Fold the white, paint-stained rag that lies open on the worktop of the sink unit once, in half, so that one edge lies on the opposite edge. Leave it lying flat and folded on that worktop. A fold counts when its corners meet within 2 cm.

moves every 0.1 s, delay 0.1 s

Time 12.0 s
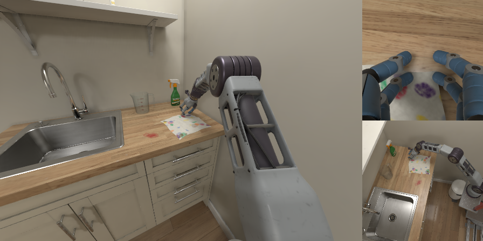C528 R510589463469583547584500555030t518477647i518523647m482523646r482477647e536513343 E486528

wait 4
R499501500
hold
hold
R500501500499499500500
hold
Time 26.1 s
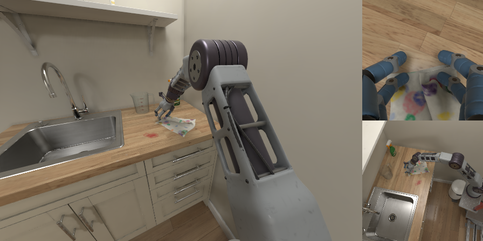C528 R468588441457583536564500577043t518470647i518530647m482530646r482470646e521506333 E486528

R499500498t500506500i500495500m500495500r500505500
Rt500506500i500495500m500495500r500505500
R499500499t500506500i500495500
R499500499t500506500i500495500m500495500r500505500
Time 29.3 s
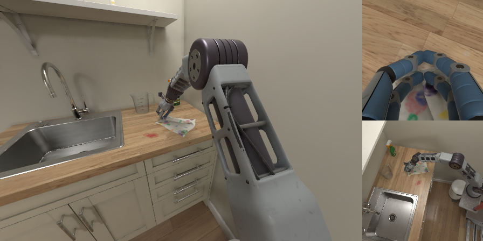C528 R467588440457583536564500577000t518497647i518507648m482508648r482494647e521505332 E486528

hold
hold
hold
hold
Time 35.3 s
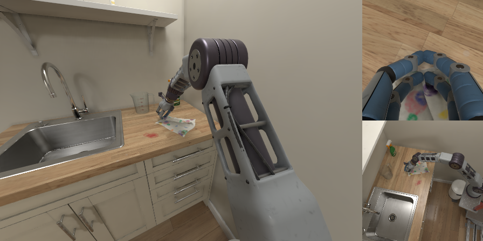C528 R467588440457583536564500577000t518497647i518507648m482508648r482495647e521505332 E486528

R503478505
R502475505
R499475504
R495478502
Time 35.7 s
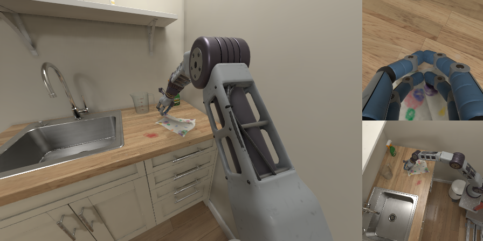C528 R468580442457583536564500577000t518497647i518507648m482508648r482495647e522505332 E486528

R492484499
R491489497
R494495497
hold
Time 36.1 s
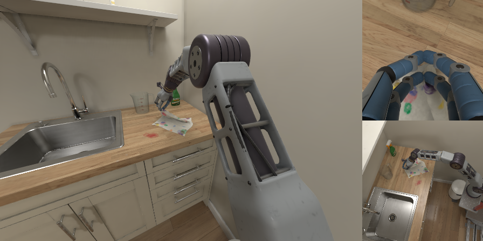C528 R465572442457583536564500577000t518497647i518507648m482508648r482495647e520504331 E486528

hold
hold
hold
hold
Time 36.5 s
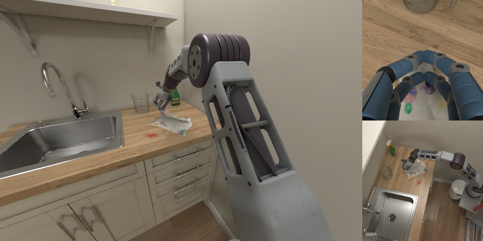C528 R465572441457583536564500577000t518497647i518507648m482509648r482495647e520504331 E486528

hold
hold
hold
hold
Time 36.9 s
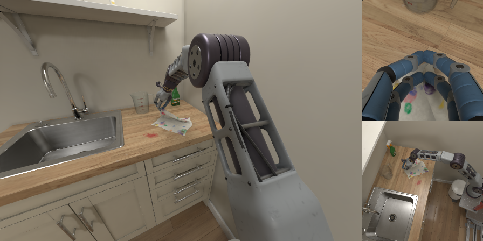C528 R465572441457583536564500577000t518497647i518507648m482509648r482495647e520504331 E486528

hold
hold
hold
hold
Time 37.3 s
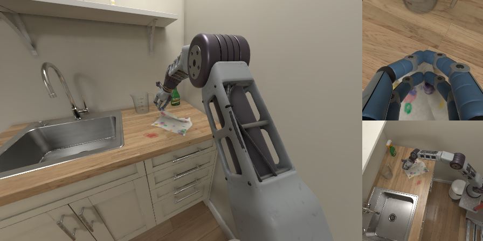C528 R465572441457583536564500577000t518497647i518507648m482509648r482495647e520504331 E486528

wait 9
R499496504499497501500
R499492509499494501500
R498490510500493500500
R497490506500494500500
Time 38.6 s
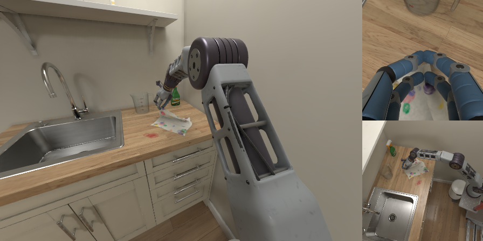C528 R465571443455583534561501579000t518497647i518507648m482509648r482495647e521506333 E486528

R498494502500496500500
hold
R500499500
hold
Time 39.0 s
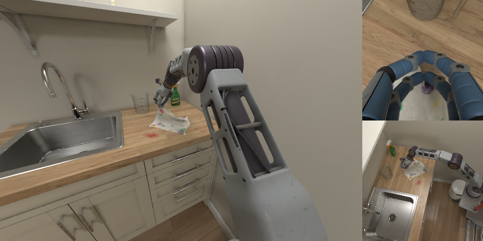C528 R464568444454583531556501583000t518497647i518507648m482509648r482495647e520508335 E486528

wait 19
R499500499
R497503493500499500500
R494505485501498500500
R492508480501496500500
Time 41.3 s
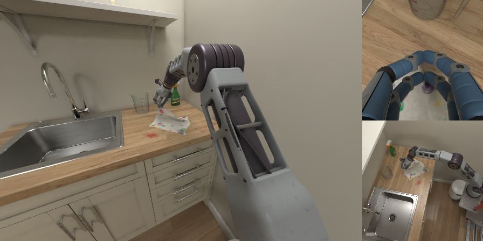C528 R463569442453583531555500583000t518497647i518507648m482509648r482495647e520506333 E486528

R490510479500496500500
R490512481499495500500
R490512482500495500500
R490515483500495500500
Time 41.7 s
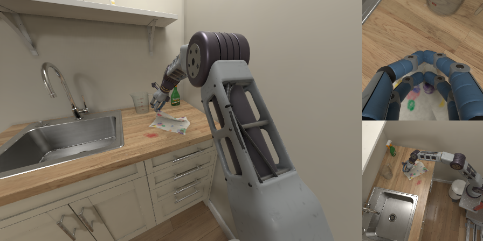C528 R459573434451583528550500586000t518497647i518507648m482509648r482495647e520503330 E486528

R489515484500495500500
R490516488500496500500
R492513491500497500500
R496508495
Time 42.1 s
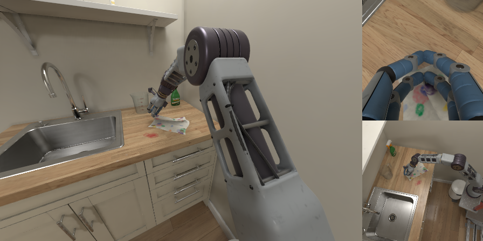C528 R455580428450583525545500589000t518497647i518507648m482508648r482495647e518502327 E486528

hold
R500501500
hold
hold
hold
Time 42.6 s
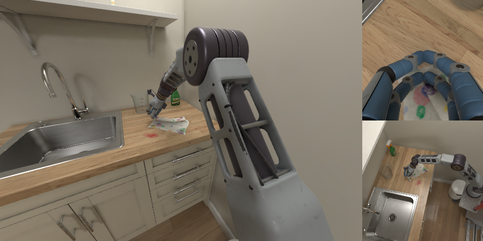C528 R454581428450583525544500590000t518497647i518507648m482508648r482495647e518502328 E486528

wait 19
R497501497500499500500
R494503494500498500500
R492505493500497500500
R492506493
R492508494499498500500
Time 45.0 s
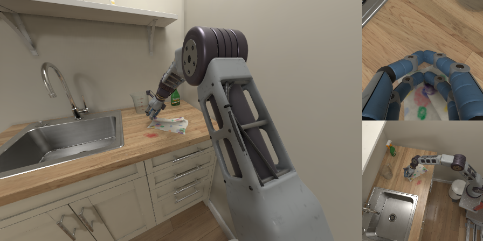C528 R452582426449583524542500591000t518497647i518507648m482508648r482495647e517502327 E486528

R493508494499498500500
R494510496500498500500
R496508496500498500500
R498506498
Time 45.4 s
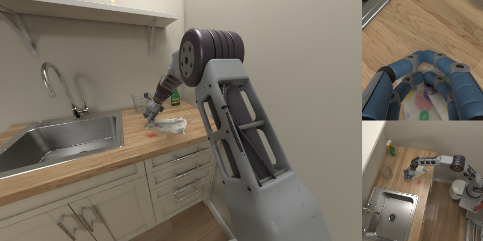C528 R449585424449583522540500592000t518497647i518507648m482508648r482495647e516502327 E486528

hold
hold
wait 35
R498496500501499500500
R497493501
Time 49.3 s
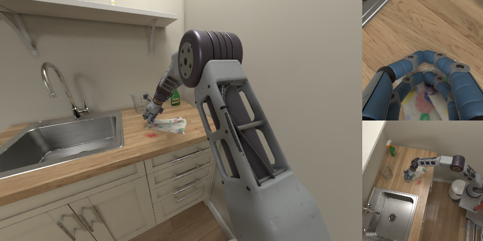C528 R449586423448583521539500592000t518497647i518507648m482508648r482495647e515503328 E486528

R494493500500498500500
R493497500500498500500
R492502499500498500500
R494505499500498500500
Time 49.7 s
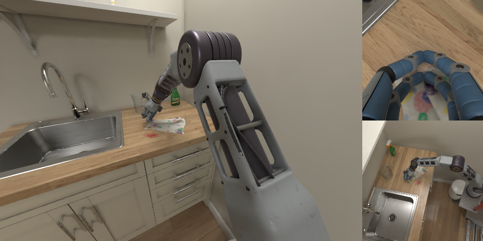C528 R447584423448583521537500593000t518497647i518507648m482508648r482495647e515503328 E486528

R495508499500498500500
R497507499
R499505499
hold
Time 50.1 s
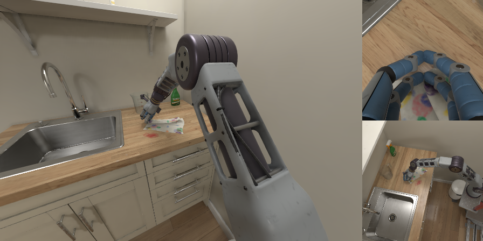C528 R445587423448583519534500594000t518497647i518507648m482508648r482495647e513504329 E486528

hold
R500500500
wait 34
R499501498
R499501495
R499501494
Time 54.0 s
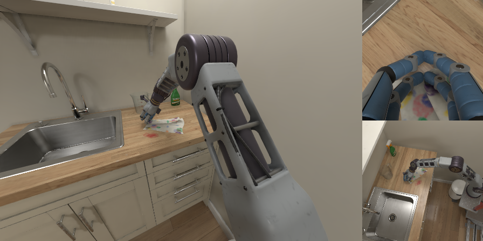C528 R445587422448583520534500594000t518497647i518507648m482508648r482495647e513504328 E486528

R499501495
hold
R500500499
hold
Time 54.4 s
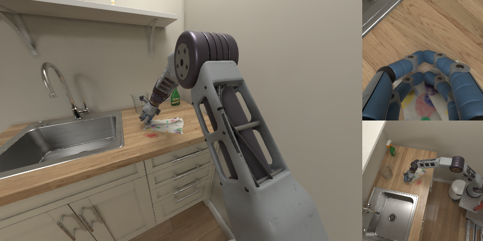C528 R444588420448583520534500594000t518497647i518507648m482508648r482495647e513503327 E486528

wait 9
Rt500528482i500459470m500459472r500538473
R500499500500499500500t500514490i500474482m500474483r500524484
Rt500493497i500500495m500499495r500498496
Rt500485499i500516498m500513498r500483499
Rt500482500i500517500m500515499r500481500
R500498500m500516501r500481502
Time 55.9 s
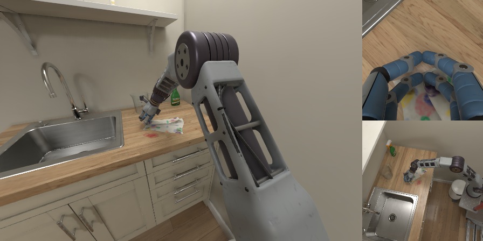C528 R444587420447583519534500594000t518491645i518508645m482510645r482492644e513503327 E486528

R501492500m500507501r500492501
R502485501r500499500
R507476504
R513471507499501499500m500499500
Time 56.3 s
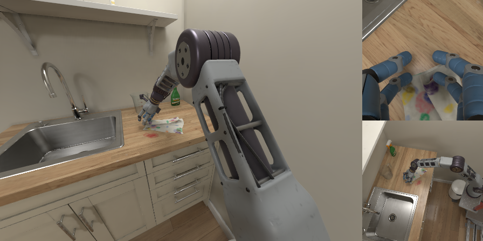C528 R445584420447583519534500594029t518477646i518522646m482524647r482476646e514502327 E486528

R525469513498502497500r500501500
R535473518498502496500
R544480522499502496500
R547488524499502497500
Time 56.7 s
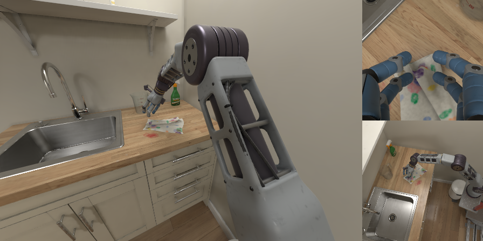C528 R456571426451585519536500593029t518477646i518523647m482523647r482477646e520501328 E486528

R549496525498502497500
R549501524499501497500
R544503522499501498500
R540505520499501498500
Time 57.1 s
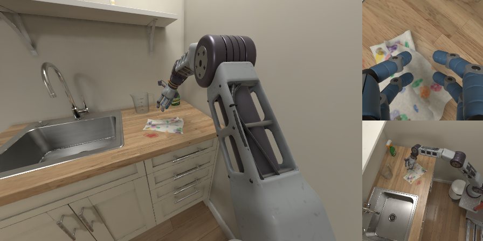C528 R477570436455587518538500593029t518477646i518523647m482523647r482477646e527505334 E486528

R534506517
R528505513
R516503508
hold
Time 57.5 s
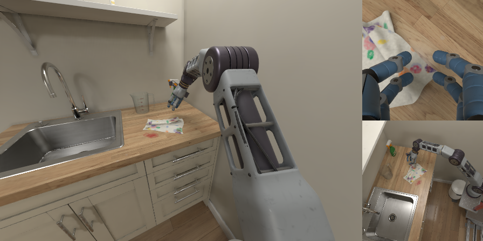C528 R489572442456588518538500592029t518477646i518523647m482523647r482477646e531509338 E486528

hold
hold
R498511501500500499500
R497522502500501497500
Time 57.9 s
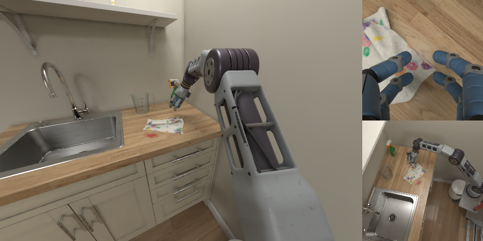C528 R490572443456588518538500592029t518477646i518523647m482523647r482477646e531510339 E486528

R496529503499501496500
R497527502499500496500
R498526502498500497500
R499521501499500498500
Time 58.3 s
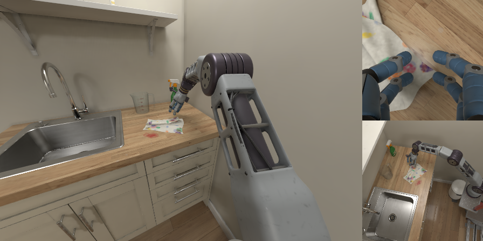C528 R489582444461590517539500592029t518477646i518523647m482523647r482477646e529512341 E486528

R500515501
R500511500500500499500
R500507500
R500504500
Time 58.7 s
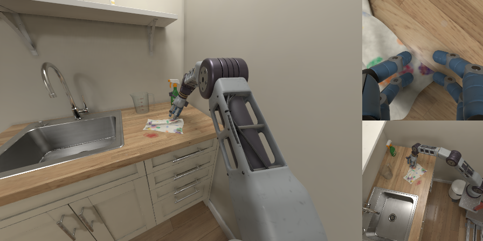C528 R489589444462591516539500592029t518477646i518523647m482523647r482477646e529515343 E486528

hold
hold
Rt500501500i500498500m500499500r500501500
R500501498t500504500i500495500m500495500r500504500
R499501497
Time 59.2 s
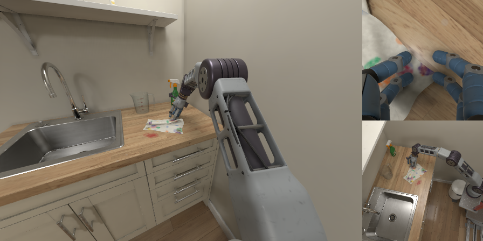C528 R489590444463591516539499592028t518478646i518522647m482523646r482478646e528515343 E486528

R498501497t500504500i500495500r500504500
R498501498t500504500i500495500m500495500r500504500
R499500497t500504500i500495500r500504500
R499500497t500504500i500495500m500496500r500504500
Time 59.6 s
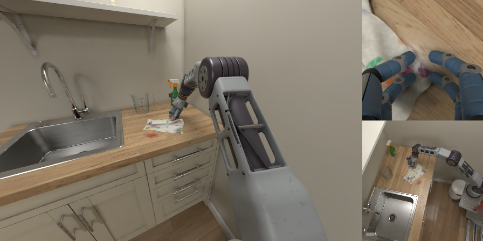C528 R488590443463591516539499592015t518484646i518515647m482517646r482483646e528514342 E486528

R498501497t500504500i500495500m500495500r500504500
R498501498t500504500i500495500m500495500r500504500
R499500497t500504500i500495500r500504500
R499500498t500504500i500495500m500496500r500504500
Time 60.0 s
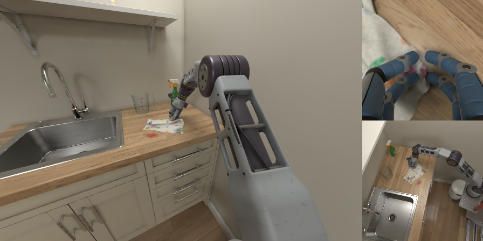C528 R488590442463591516539499592005t518488646i518510647m482513646r482487646e528513341 E486528

R499500498t500504500i500495500m500496500r500504500
Rt500504500i500495500m500495500r500504500
R500501500t500504500i500495500r500504500
Rt500504500i500494499m500495500r500504500
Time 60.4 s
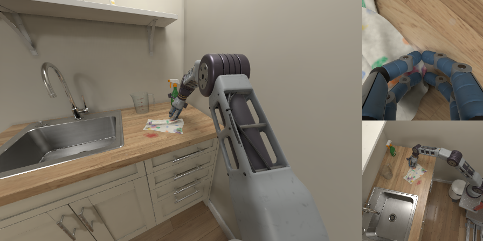C528 R488590441463591516539499592000t518492646i518506647m482509646r482491646e528512341 E486528

Rt500505500i500494499m500495500r500505500
Rt500506500m500495500
Rt500507499m500494499r500506499
Rt500506497i500490496m500492497r500508497
Rt500515492i500476488m500479490r500521490
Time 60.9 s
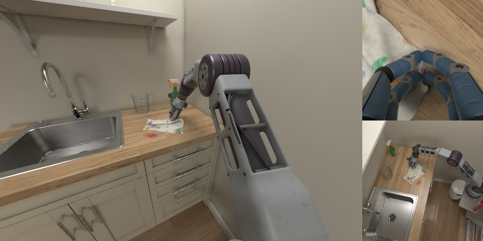C528 R488590442463591516539499592000t518495648i518505649m482507648r482492648e528512341 E486528

Rt500524485i500464476m500466479r500534479
Rt500530480i500457467m500459470r500542470
R500500500m500459470
R500495500t500529481
R500488499i500458468
R500478497499498500500
R500471494499496500500
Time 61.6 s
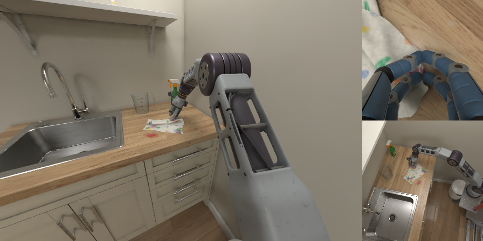C528 R488585441463591515538500592000t518496647i518505648m482507648r482492648e528511340 E486528

R500467491500492500500
R501465487500488500500
R502470483499485499500
R502475479499484499500
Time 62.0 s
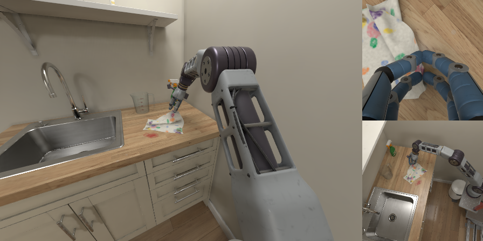C528 R488572435461592509524500597000t518496647i518505648m482507648r482492648e529508337 E486528

R502483476500483499500
R503490474500483499500
R502501474499484499500
R502508476499486499500
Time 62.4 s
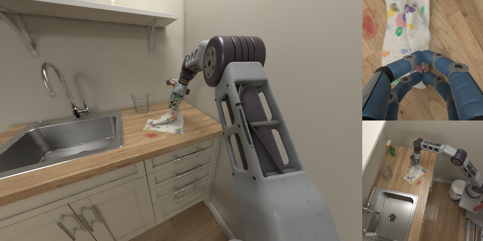C528 R489568425462592500500500600000t518496647i518505648m482507647r482492648e530503332 E486528

R501509484500490500500
R501504493500495500500
hold
R500500500
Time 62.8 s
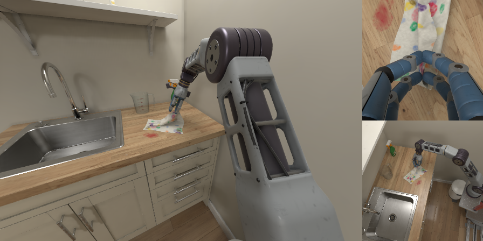C528 R490570421462593497491500600000t518496647i518505648m482507647r482492648e530501330 E486528

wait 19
R500500498
R501503491500496499500
R502505483500492499500
R502508479500489499500
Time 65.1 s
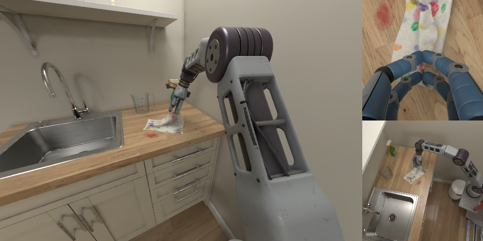C528 R490571418463593495488500599000t518496647i518505648m482507647r482492648e530500329 E486528

R503510478500488499500
R503514478500488498500
R503515479500488498500
R503516483500489499500
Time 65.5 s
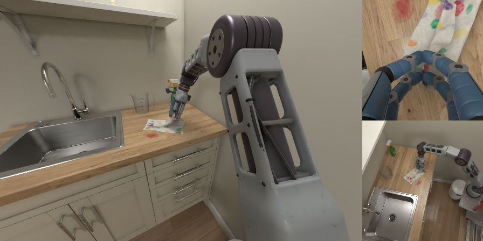C528 R491575409466594490472500596000t518496647i518505648m482507647r482492648e530497325 E486528

R503514487500491499500
R502508492500495499500
hold
R500500500500499500500
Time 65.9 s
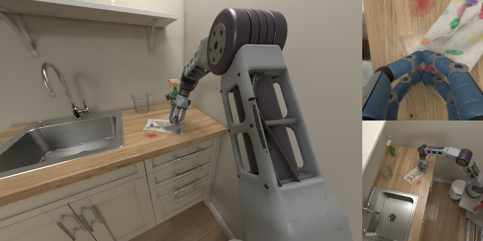C528 R492580404469594487462500592000t518496647i518505648m482507647r482492648e530496324 E486528

hold
hold
hold
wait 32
R501504497
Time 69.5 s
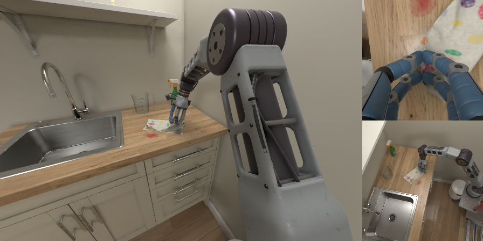C528 R492580404469594486461500592000t518496647i518505648m482507647r482492648e530496324 E486528

R501508494
R501511493500499500500
R501511494500498500500
R501512495
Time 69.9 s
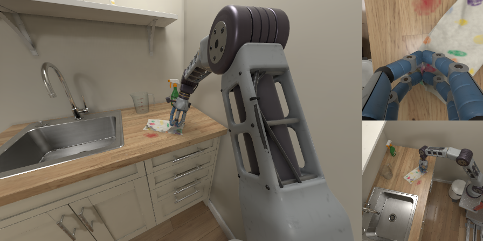C528 R492583402469594486460500592000t518496647i518505648m482507647r482492648e530495323 E486528

R501511495500499500500
R501511496500499500500
R501509497
R500506499500499500500m500460471
